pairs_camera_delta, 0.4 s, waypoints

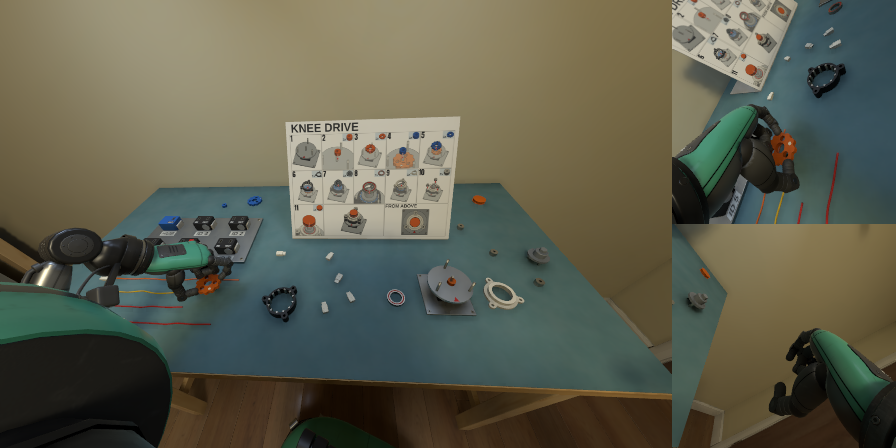R 570 133 286, 57 20 79, 6 -98 21, 22, tips 17 21 107, 17 73 108, 6 44 75, -10 40 66, -22 39 59. L -270 135 482, 5 73 68, -77 46 -44, 25, tips 17 -20 107, 17 -74 108, 6 -45 63, -10 -43 56, -22 -42 51. Base. Head 22 36. Camera 450, -5 -73 -68

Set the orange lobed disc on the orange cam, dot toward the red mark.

R: position x=+0 y=+0 z=+0 thumb thumb_x=+0 thumb_y=+0 thumb_z=+0 index index_x=+0 index_y=+0 index_z=+0 middle middle_x=+0 middle_y=+0 middle_z=+0 ring ring_x=+0 ring_y=+0 ring_z=+0 little little_x=+0 little_y=+0 little_z=+0 | L: position x=+96 y=-33 z=-11 rotation rx=+0.7 ry=+12.3 rz=+11.1 grip=-15 thumb thumb_x=+1 thumb_y=-10 thumb_z=-3 index index_x=+2 index_y=+10 index_z=-4 middle middle_x=+0 middle_y=+0 middle_z=+0 ring ring_x=+0 ring_y=+1 ring_z=+0 little little_x=+0 little_y=+0 little_z=+0 | base forward=+0 left=+0 turn_left=+0.0
